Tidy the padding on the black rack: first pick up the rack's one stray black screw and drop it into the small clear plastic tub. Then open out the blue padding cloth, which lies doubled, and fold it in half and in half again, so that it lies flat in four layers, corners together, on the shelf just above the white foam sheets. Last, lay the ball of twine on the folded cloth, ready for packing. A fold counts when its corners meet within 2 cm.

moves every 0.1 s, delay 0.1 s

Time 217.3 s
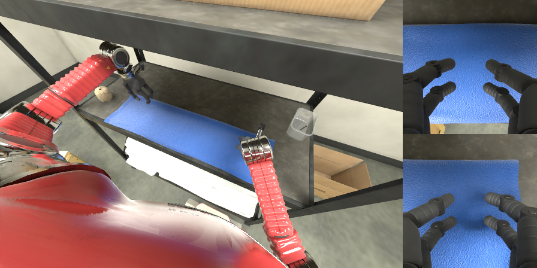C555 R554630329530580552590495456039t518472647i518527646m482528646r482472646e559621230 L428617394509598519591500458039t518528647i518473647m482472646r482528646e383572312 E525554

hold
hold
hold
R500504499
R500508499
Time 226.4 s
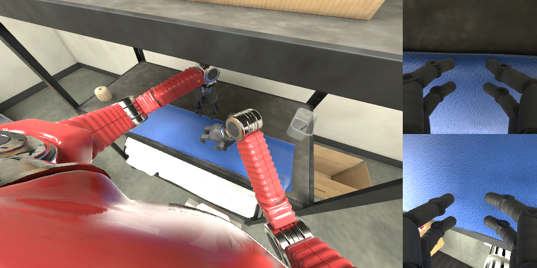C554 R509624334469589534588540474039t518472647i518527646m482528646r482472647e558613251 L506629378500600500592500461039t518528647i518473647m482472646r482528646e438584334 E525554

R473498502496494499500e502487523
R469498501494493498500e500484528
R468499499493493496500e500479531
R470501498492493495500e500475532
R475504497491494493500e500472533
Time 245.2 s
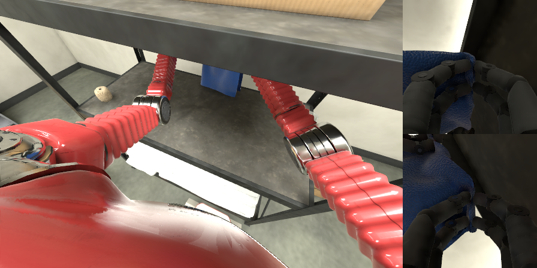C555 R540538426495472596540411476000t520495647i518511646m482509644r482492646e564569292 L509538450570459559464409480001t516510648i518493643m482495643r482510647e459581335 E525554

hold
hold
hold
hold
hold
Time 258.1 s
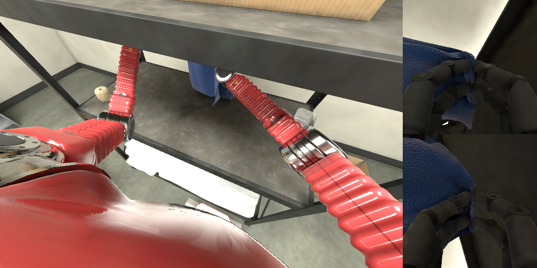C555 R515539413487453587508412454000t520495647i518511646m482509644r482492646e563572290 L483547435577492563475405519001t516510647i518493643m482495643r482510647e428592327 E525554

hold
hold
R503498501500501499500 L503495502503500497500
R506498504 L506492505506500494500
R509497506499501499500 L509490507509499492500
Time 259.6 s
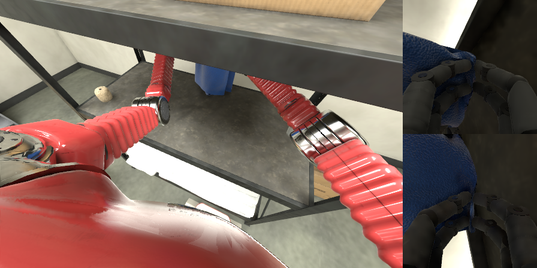C555 R537538427492463593502407464000t520495647i518511646m482509644r482492646e566561294 L504539450567452557448415490000t516510648i518494643m482496643r482511647e460580336 E525554

R503498501
R498498498499501500500
R499498498
R500498498500500500500
R500498499
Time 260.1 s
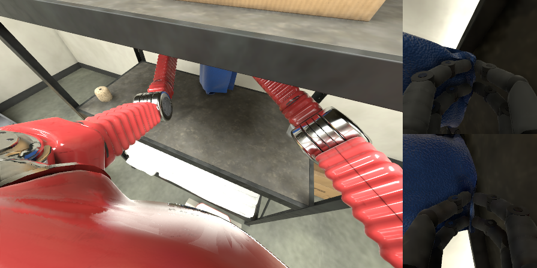C555 R538539428492465593502407465000t520495647i518511646m482509644r482492646e566560294 L505538451567452557448415489000t516510648i518494643m482496643r482511647e461579336 E525554

hold
hold
hold
hold
hold
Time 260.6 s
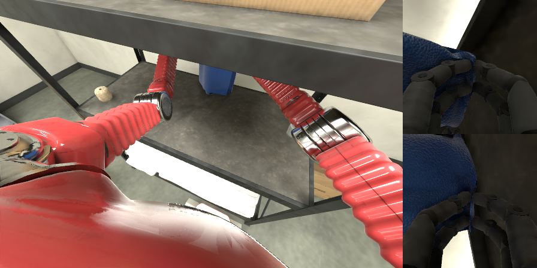C555 R538538428492464593502407464000t520495647i518511646m482509644r482492646e566560294 L505539451567452557448415489000t516510648i518494643m482496643r482511647e461579336 E525554

R499498498
hold
hold
hold
hold
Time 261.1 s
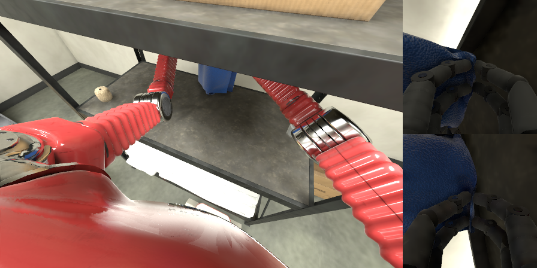C555 R538538428492464593502407464000t520495647i518511646m482509644r482492646e566560294 L505539451567452557448415490000t516510648i518494643m482496643r482511647e461579336 E525554

hold
hold
hold
hold
hold
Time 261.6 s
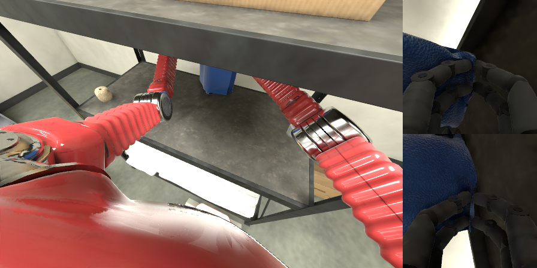C555 R538538428492464593502407464000t520495647i518511646m482509644r482492646e566560294 L505539451567452557448415490000t516510648i518494643m482496643r482511647e461579336 E525554

hold
hold
hold
hold
hold
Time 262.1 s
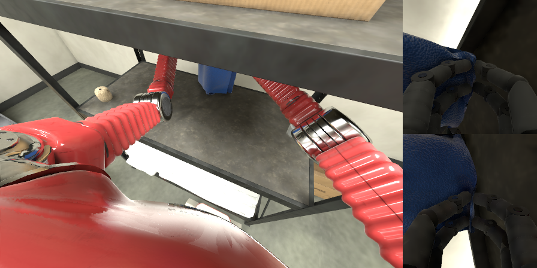C555 R538538428492464593502407464000t520495647i518511646m482509644r482492646e566560294 L505539451567452557448415490000t516510648i518494643m482496643r482511647e461579336 E525554

R498497497501502500500 L497496498502498499500
R497496495502504501500 L494495498503496499500
R495495494503504501500 L492495497503496500500
R495496494503504501500 L492495497504496500500
R496496495502504501500 L493495498504497500500
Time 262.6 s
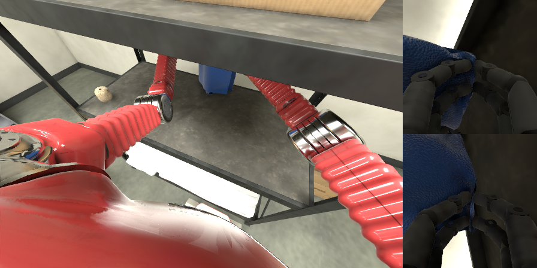C555 R537537426498461592501408461000t520495647i518511646m482509644r482492646e564562294 L502537451564449558449416483000t517510648i518494643m482496643r482511647e461581335 E525554

R497497495502504501500 L494495498503497499500
R498497496502503501500 L495495498502498499500
hold
hold
hold
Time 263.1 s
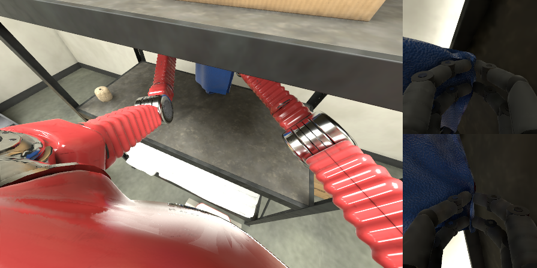C555 R536537425502459591501409459000t520495647i518511646m482509644r482492646e562563294 L501537450562448558449416479000t517510648i518494643m482496643r482511647e461581335 E525554

hold
hold
hold
hold
hold
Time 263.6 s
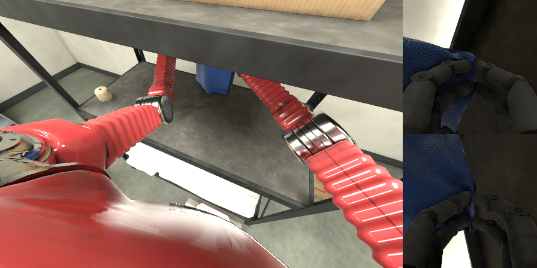C555 R536537425502459591501409459000t520495647i518511646m482509644r482492646e562563294 L501537450562448558449417479000t517510648i518494643m482496643r482511647e461581335 E525554

hold
hold
hold
hold
hold
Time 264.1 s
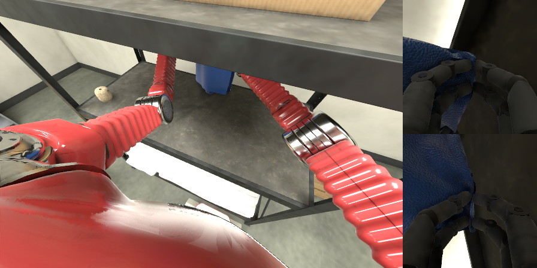C555 R536537425502459591501409459000t520495647i518511646m482509644r482492646e562563294 L501537450562448558449417479000t517510648i518494643m482496643r482511647e461581335 E525554

hold
hold
hold
hold
hold
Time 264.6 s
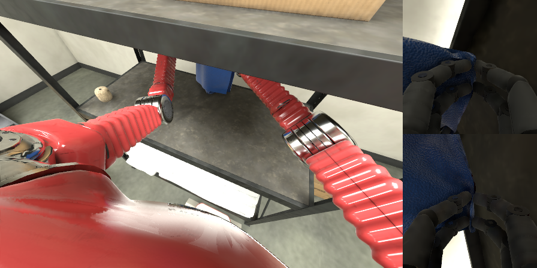C555 R536537425502459591501409459000t520495647i518511646m482509644r482492646e562563294 L501537450562448558449417479000t517510648i518494643m482496643r482511647e461581335 E525554

hold
hold
hold
hold
hold
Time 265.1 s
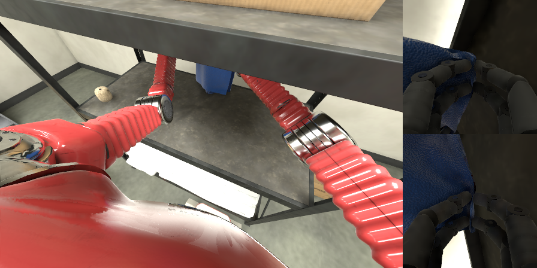C555 R536537425502459591501409459000t520495647i518511646m482509644r482492646e562563294 L501537450562448558449417479000t517510648i518494643m482496643r482511647e461581335 E525554

hold
hold
hold
hold
R490502485503498500500 L489504485497501503500e491520489
R480506471505497500500 L480510470493503506500e475538478
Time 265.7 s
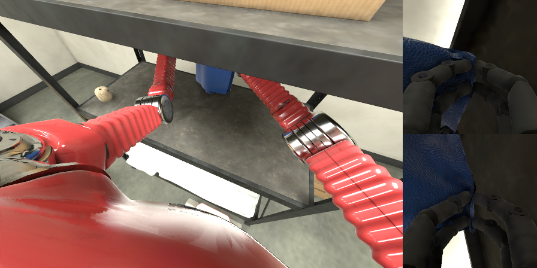C555 R536537425502459591501409459000t520495647i518511646m482509644r482492646e563565293 L501537450562448559449416480000t517510648i518494643m482496643r482511647e460584333 E525554

R473510462506496501500 L474515460491504507500e460543472
R469509458506495502500 L471515456490504508500e451537471
R471514459501495503500 L472518457489504509500e449529471
R474516462494496505500e503534479 L475520459489504509500e451521473
R477516466489496507500e501529480 L478520463490504508500e456514476
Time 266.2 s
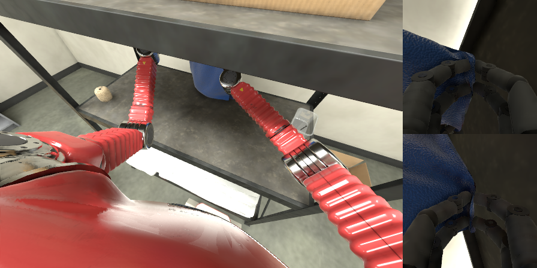C555 R521544405496455589508411455000t520495647i518511646m482509644r482492646e567584283 L487547430572470562462407499001t516510647i518493643m482496643r482511647e435602318 E525554

R478516468486496508500e500523483 L479520468490504508500e461509478
R480518470484497508500 L480521471490503509500e465506479
R481519472483497507500 L481521472491503509500
R480522472483496506500 L481523471491503509500
R479526470483496506500e501511490 L479525470490503510500
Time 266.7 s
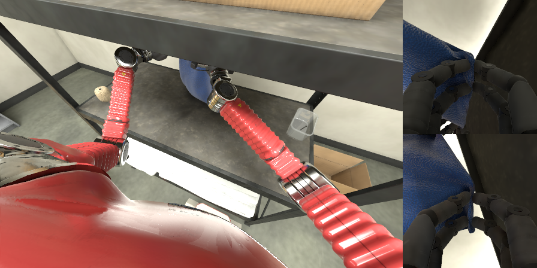C555 R510555389495481598523404483000t520495647i518511646m482508644r482492646e567594275 L476559414578493562478404518001t516510647i518493644m482495643r482511647e416605306 E525554

R479530469483496506500e499511489 L479527469490503510500i500538474
R480530470483497506500e496512489 L479527470490502511500
R480532471483497505500m500463474e493513489 L480529471489502511500
R480532472484497505500e492513489 L481529472489502511500i500538473
R481533473484497506500e491512488 L481530473490502510500
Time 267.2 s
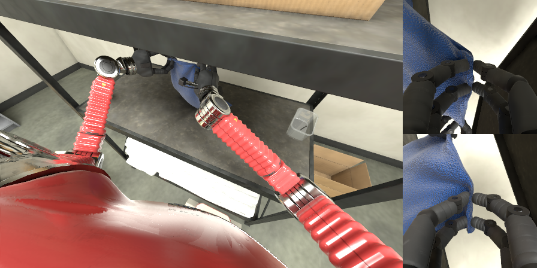C554 R499573374489511599533407514000t520495648i518510645m482508644r482492647e565600269 L465576398579520557497407537001t516510647i518493644m482495644r482510647e400604294 E525554

R483533474484498506500i500458470e490511487 L482530474491503510500
R484534475484498505500e490511487 L483530475491503510500
R484535476484498505500e490511488 L483531476490502510500
R485535477484498505500e491510488 L484531477490502509500
R485533478485498505500i500458471e491509489 L485531479491501509500m500537473
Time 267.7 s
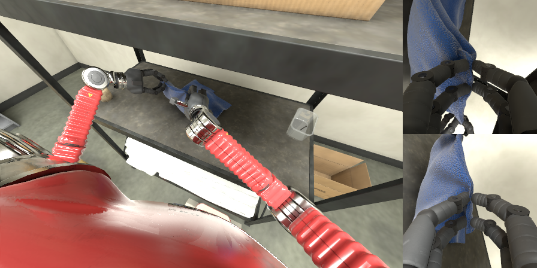C554 R490593360483538591541419542000t519495648i518510645m482507643r482491647e559606263 L455594384575544549515416552001t516509647i518492644m482495644r482510647e390601282 E525554

R486532480486498504500e492508490 L486531481492501509500
R488532481486498503500e492507490 L487532481492501509500
R489531483486499503500e493506491 L488530483492500508500r500458468
R489530484487499503500m500464476e498502496 L489530483493500507500
R490529485488498502500e506498502 L490529485493500507500
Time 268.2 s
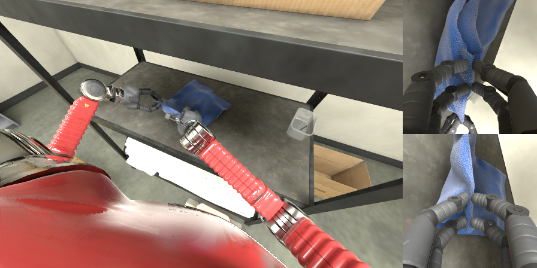C554 R483612350477558578545435562000t519495648i518509645m482507643r482491647e556610258 L448611374568561541528427563001t516509647i518492645m482495644r482510647e385599274 E525554

R491527487489498502500e505498502 L491528486493501507500
R493525489490498502500 L492525489494501506500
R492523489491498501500 L492524489495500505500
R493522490491498501500r500543467 L493522489496500505500
R494519491492498501500 L494519491496500504500
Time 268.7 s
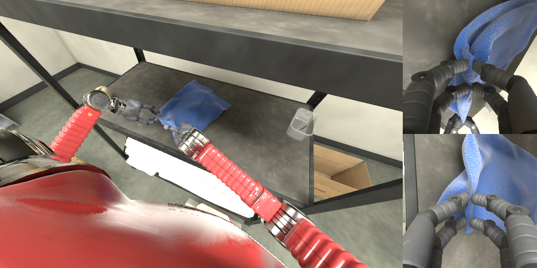C554 R478627343473571565544449574000t519494648i518509645m482506643r482491647e556610257 L443627367561572533536438570001t517509647i518492645m482494644r482510647e384598270 E525554

R497514494494498501500 L496513494497500503500
hold
hold
hold
hold
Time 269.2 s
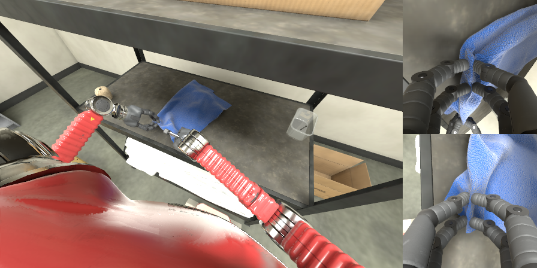C554 R477632341471575560543455578000t519494648i518509645m482506643r482490647e555611256 L442631365558575531538441571001t517509647i518492645m482494644r482510647e383598269 E525554

L500499500
R500499501 L501499501
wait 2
R500499500
hold
R500499499
R503492494501500502500 L501492492499500498500
R506484486501499504500 L503484482497499497500e499501488
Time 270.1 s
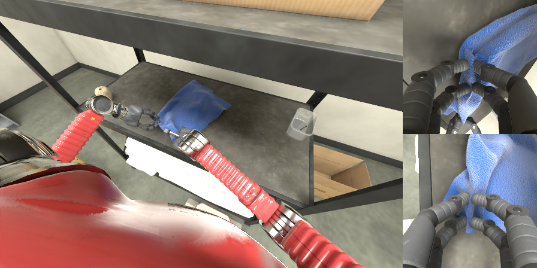C555 R477632341471575560543455578000t519494648i518509645m482506643r482490647e556611256 L442631365559575531538441571001t517509647i518492645m482494644r482510647e383598269 E525554

R508478481502498506500 L505478475496499496500
R509477480502498507500e518506488 L506476474496499495500
R510477480502499507500e518505488 L506477474496500495500
R510478479501499505500 L507478473496500495500
R511479477501499504500 L508479472496501495500
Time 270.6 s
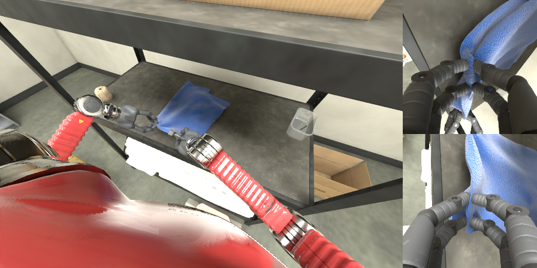C555 R481620331461569562546456577000t519494648i518509645m482506643r482491647e565614249 L445620352564572527532443576001t516509647i518492645m482494644r482510647e382597260 E525554

R512481477501499503500 L509480472496501495500
R512482476501499503500 L510481471495501495500
R513483477 L510483471495502496500
R512484478500499501500 L510484474496502496500
R510487482500499501500 L508487478497502496500
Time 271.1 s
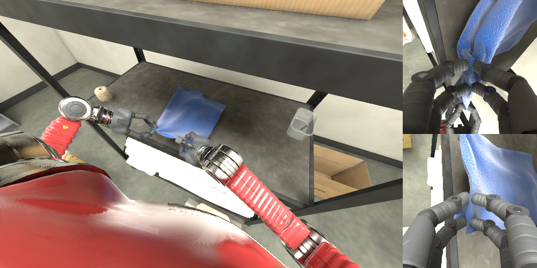C554 R488611319457566562547457577000t519494648i518509645m482506643r482491647e571616243 L450610337570568521529446579001t516509647i518492645m482494644r482510647e382596252 E525554

R506491488 L505491486498501497500
R502496495 L502496494
hold
hold
R500499500
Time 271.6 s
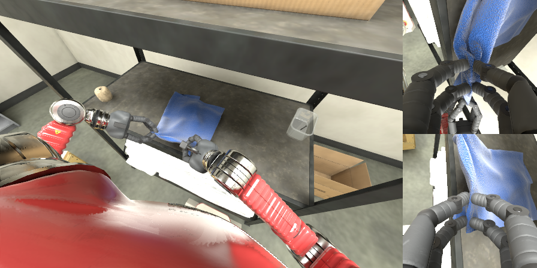C554 R490608315456565562546458578000t519494648i518509645m482506643r482491647e572616242 L452607332573566518528447580001t516509647i518492645m482494644r482510647e382596249 E525554

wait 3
Lt502474484i500533479m500531480r500465476
Lt502491494i500514493m500511494r500484491
Lt502505499i500495501m500492502r500503499
Lt502508500i500491502m500488503r500507500
Lt502507500i500489502m500487503r500508500
Lt501506500i500491501
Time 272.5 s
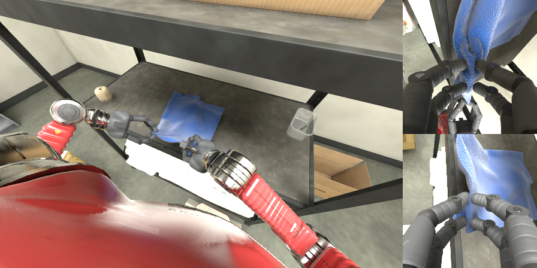C554 R490608315456565562546458578000t519494648i518509645m482506643r482491647e572616242 L452607332573566518528447580015t518516646i518485646m482485647r482515646e382596249 E525554

Lt500502500i500497500m500497500r500502500
Lt500499500
Li500502500m500501500
Lt500501500i500499500m500499500r500502500
L493496505501501501500t500506500i500495500m500495500r500505500
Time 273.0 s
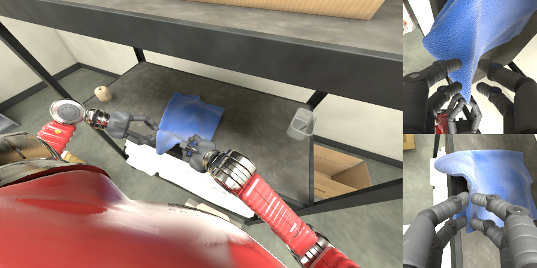C554 R490608315456565562546458578000t519494648i518509645m482506643r482491647e572616242 L452607332573566518528447580020t519517646i518482647m482482647r482518647e382596249 E525554

L485493511503502502500t500508500i500492500m500492500r500508500
L480491516504503502500
L481491519505504503500m500496500
L496495520507507503500
L513499520509512503500
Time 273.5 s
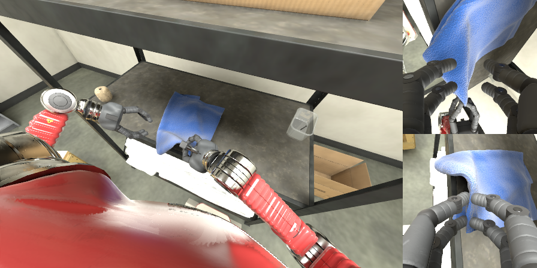C554 R490608315456565562546457578000t519494648i518509645m482506643r482491647e572616242 L445604341571568519536442573035t519525646i518474647m482474647r482526647e379593257 E525554

L525501520509515504500
L529501520509516504500
L531502520509516503500
L531503519509516503500
L530502519509516503500
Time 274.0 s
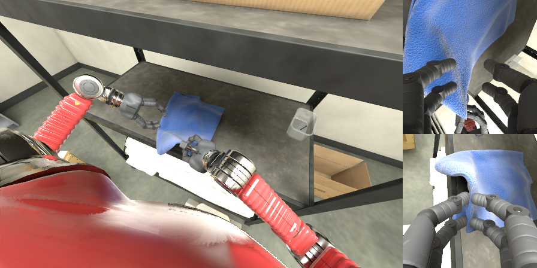C554 R490608315456565562546458578000t519494648i518509645m482506643r482491647e572616242 L460606351571570509558435549035t519525646i518474647m482474647r482526647e378590279 E525554

L531502519510516503500e511496541
L531502520510516503500e516498540
L530502519509516503500e519500537
L529502518510516503500
L527503515510516502500
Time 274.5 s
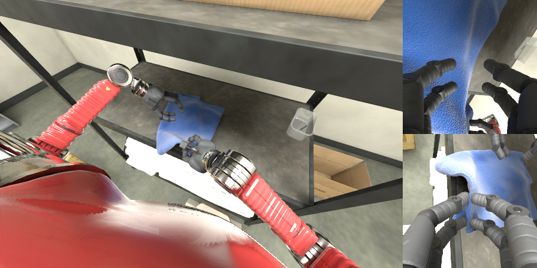C554 R490608315456565562546458578000t519494648i518509645m482506643r482491647e572616242 L476608361568574500573433517035t519525646i518474647m482474647r482526647e387589301 E525554

L524504512509516502500
L521505510509516502500
L519506509510516502500
L518506509510516502500
L519505509509516502500
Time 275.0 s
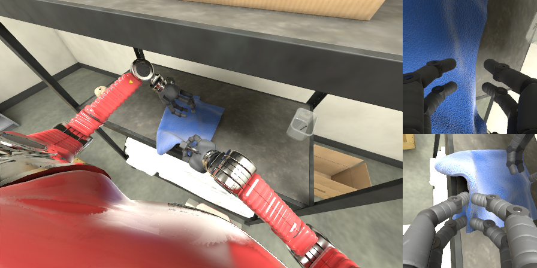C554 R490608315456565562546458578000t519494648i518509645m482506643r482491647e572616242 L488612367563577493575436482035t519525646i518474647m482474647r482526647e398590313 E525554

L519505509509516501500
L519506509510516501500
L518506509510516502500
L518505509510515502500
L519505510510515502500
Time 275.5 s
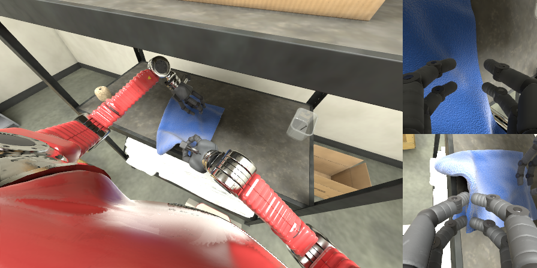C554 R490608315456565562546458578000t519494648i518509645m482506643r482491647e572616242 L498616372558581488567445450035t519525646i518474647m482474647r482526647e409590321 E525554

L519505509509516502500
L518505509509516502500
L519506509510516502500
L519506509510516502500e524499511
L519505509510516502500
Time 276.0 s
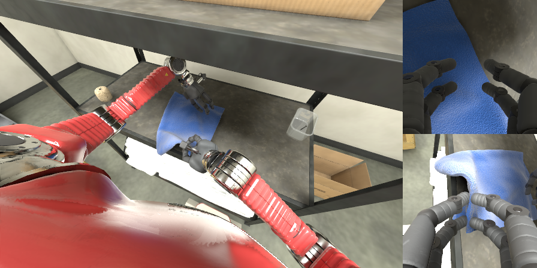C554 R490608315456565562546458578000t519494648i518509645m482506643r482491647e572616242 L508620377551585486549458424035t519525646i518474647m482474647r482526647e422588328 E525554

L519505509510516502500
L518505509509516502500
L518506508509516502500
L517505509509516501500
L515505509509516501500
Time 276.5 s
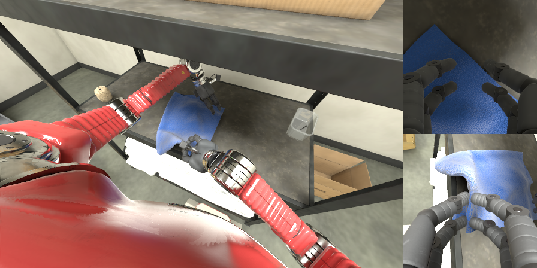C554 R490608315456565562546458578000t519494648i518509645m482506643r482491647e572616242 L517623382544589486524473407035t519525646i518474647m482474647r482526647e434585334 E525554

L513504508508517501500
L511504507507517501500
L511504508507517501500
L511505508507518501500
L511504508507518501500
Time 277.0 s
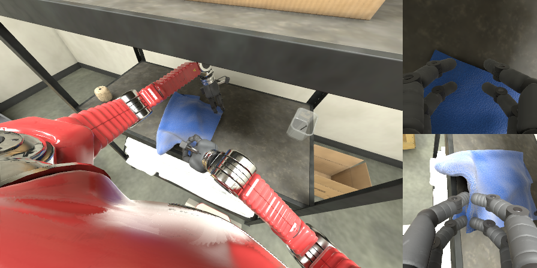C555 R490608315456565562546458578000t519494648i518509645m482506643r482491647e572616242 L524627387537591484493486401035t519525646i518474647m482474647r482526647e444580338 E525554

L512504508507517501500
L511504508507517501500
L511504507507517500500
L509503506506514500500
L506502505504510500500
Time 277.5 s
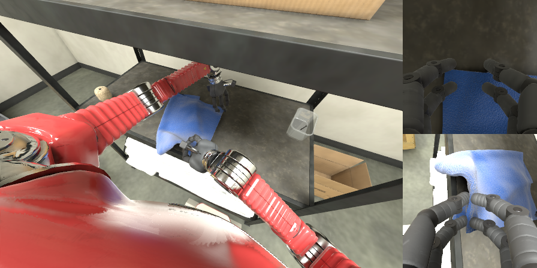C555 R490608315456565562546458578000t519494648i518509645m482506643r482491647e572616242 L529630391532594485463498407035t519525646i518474647m482474647r482526647e455575340 E525554

L503501502502506500500
L501499500
L500498499501500500500
hold
hold
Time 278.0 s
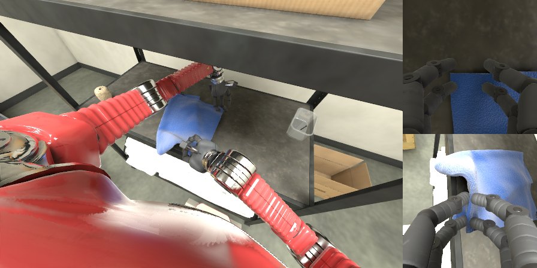C554 R490608315456565562546458578000t519494648i518509645m482506643r482491647e572616242 L530630392531594485458500409035t519525646i518474647m482474647r482526647e456574340 E525554

L500507500
L500515501
L500516501
L500510500
L500504499
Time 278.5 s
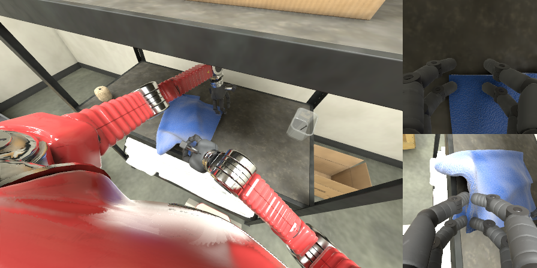C555 R490608315456565562546458578000t519494648i518509645m482506643r482491647e572616242 L530636392531594485458499409035t519525646i518474647m482474647r482526647e458575339 E525554

L499501499
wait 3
Lt500499500i500502500m500502500r500499500
Lt500495500i500505500m500505500r500496500
hold
Lt500495500i500505500m500505500
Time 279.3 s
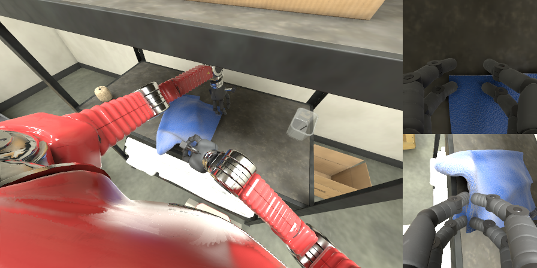C554 R490608315456565562546458578000t519494648i518509645m482506643r482491647e572616242 L530636392531594485458500409030t519523646i518477647m482476647r482525646e458575339 E525554

Lt500495500i500505500m500505500r500496500
Lt500496500i500505500m500505500r500496500
Lt500496500i500505500m500505500
Lt500496500i500505500m500506500r500496500
Lt500496500i500505500m500506500r500496500
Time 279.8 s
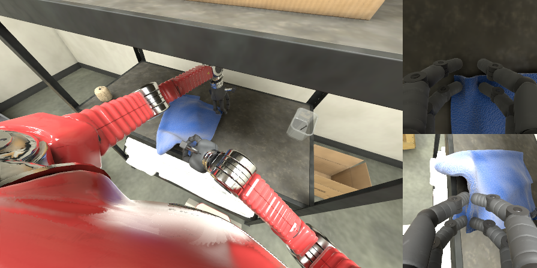C554 R490608315456565562546458578000t519494648i518509645m482506643r482491647e572616242 L530637392531594485458500409016t519516646i518484647m482483647r482520646e458575339 E525554

Lt500496500i500505500m500506500
Lt500496500i500505500m500506500r500496501
Lt500496501i500505500m500506500r500496501
Lt500496500i500505500m500506499r500495500
Lt500495500i500505500m500507499r500494500
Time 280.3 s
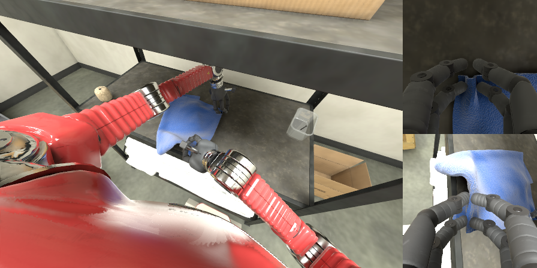C554 R490608315456565562546458578000t519494648i518509645m482506643r482491647e572616242 L530636392531594485458500409003t519510647i518490647m482489648r482518647e458575339 E525554

Lt500494500i500505500m500508499r500498499
Li500505500m500505499
Lt500494500i500506500m500503499
Lt500495498i500507497m500510496r500492498
Lt500485492i500522488m500524488r500477491
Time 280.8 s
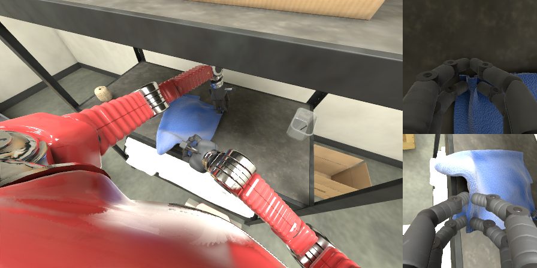C554 R490608315456565562546458578000t519494648i518509645m482506643r482491647e572616242 L530636392531594485458500409000t519505648i518493649m482491648r482518647e458575339 E525554

Lt500474483i500536474m500539475r500462480
Lt500468477i500544464m500546464r500453470
Li500544464m500542466r500457471
Lt499469478
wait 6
L495488498500498499500
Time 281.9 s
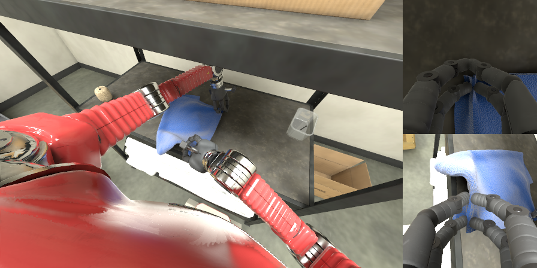C554 R490608315456565562546458578000t519494648i518509645m482506643r482491647e572616242 L530637392531594485458500409000t518503646i518494647m482496646r482514646e458575339 E525554

L489477497499495498500
L483470496499493497500
L479469494498492496500
L473472493498490495500
L466475491497489493500
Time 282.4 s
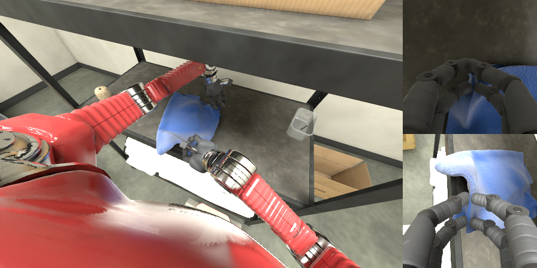C554 R490608315456565562546458578000t519494648i518509645m482506643r482491647e572616242 L523624391537592488469500405000t518503646i518494647m482496646r482514646e440577339 E525554

L462477490496488492500
L461477489496487492500
L461477489496487492500e453506482
L461478490496488492500
L460478490496487492500
